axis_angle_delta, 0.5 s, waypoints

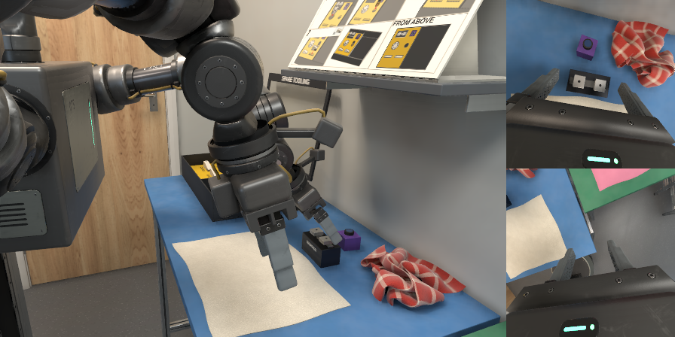R 397 -379 212, 26 0 -97, 0 -100 0, 60. L 600 -52 78, 57 6 -82, 11 -99 0, 110. Base. Camera 288 -730 434, 22 93 -30, 97 -23 1

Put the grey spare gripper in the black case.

right position: 0.0 0.0 0.0
left position: 0.1 -0.1 -4.3; rotation: 0.07 0.09 0.99 0.5
base: 0.0 0.0 0.0
